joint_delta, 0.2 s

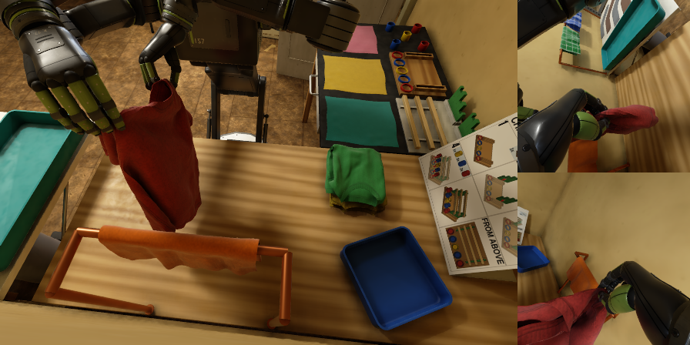R joints 101 18 -54 66 78 -69 4, 627 -20 512, 30 28 -91, 67 62 41, 0, tips 16 47 121, 21 59 126, 4 54 124, -12 51 121, -28 53 109. L joints 112 23 -76 111 76 -81 21, 442 -13 403, 44 23 -87, -47 88 0, 0, tips 18 -48 121, 23 -61 126, 5 -55 124, -13 -51 122, -28 -53 109. Torso joints 437. Base. Camera 872 235 812, -51 -6 -86, -12 99 0

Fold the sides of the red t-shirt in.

R499508508494518487475501t503519490i499481492m500494497r500500500l500501500 L505480506482512494512501t501481490i496520492m500506497r500500500l500500500 B500500500
